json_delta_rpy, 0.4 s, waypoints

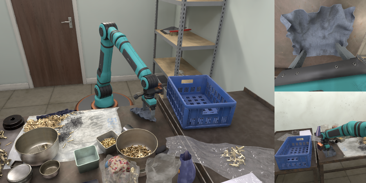R 697 266 773, 0 0 -100, -97 -26 0, 97. Camera 1737 -24 1511, -86 18 -47, 20 98 1

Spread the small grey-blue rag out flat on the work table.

{"arm": {"position": {"x": 5.4, "y": 1.1, "z": -3.4}, "rotation": {"roll": 0.1, "pitch": -0.5, "yaw": 0.0}, "grip": 1.00}}
